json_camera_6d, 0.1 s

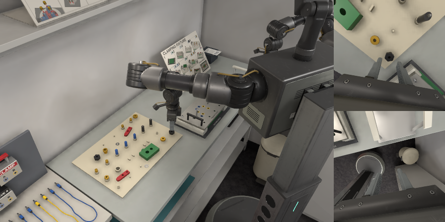R 565 -198 1575, 0 78 63, 57 -52 64, 44. L 28 76 1445, 0 78 63, 9 -63 77, 41. Base. Camera 1043, 0 -78 -63
{"right": {"position": [0.565, -0.198, 1.575], "rotation": [-0.821, -0.359, 0.445, 0.571, -0.520, 0.636], "gripper": 0.044}, "left": {"position": [0.028, 0.076, 1.445], "rotation": [-0.996, -0.056, 0.069, 0.088, -0.628, 0.773], "gripper": 0.041}, "base": [0.000, 0.000, 0.000]}

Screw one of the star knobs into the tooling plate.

{"right": {"position": [0.564, -0.199, 1.576], "rotation": [-0.821, -0.359, 0.444, 0.571, -0.520, 0.635], "gripper": 0.044}, "left": {"position": [0.027, 0.076, 1.445], "rotation": [-0.996, -0.056, 0.069, 0.089, -0.628, 0.773], "gripper": 0.041}, "base": [0.000, 0.000, 0.000]}
